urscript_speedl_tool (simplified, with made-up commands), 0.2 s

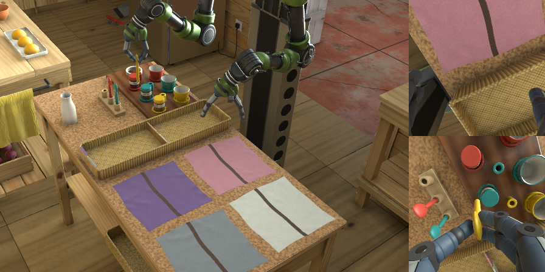R -241 964 1739, -1 100 0, 97 1 26, 3, tips 0 -10 145, 12 10 146, -12 10 146. L 107 1057 1495, -5 100 -2, -100 -5 -8, 126, tips 0 75 145, 12 -74 147, -12 -74 147. Base. Camera 1183, 2 61 79, 100 -3 0

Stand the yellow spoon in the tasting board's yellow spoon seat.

right: speedl(in_tool([-0.043, 0.129, 0.013, 0.00, 0.00, 0.00]), a=5)
right: rq_move(255)
right: set_thumb([0.000, 0.000, 0.000])
right: set_index([0.000, 0.000, 0.000])
right: set_middle([0.000, 0.000, 0.000])
left: speedl(in_tool([0.000, 0.000, 0.000, 0.00, 0.00, 0.00]), a=5)
left: rq_move(0)
left: set_thumb([0.000, 0.000, 0.000])
left: set_index([0.000, 0.000, 0.000])
left: set_middle([0.000, 0.000, 0.000])
set_base([0.000, 0.000, 0.00])
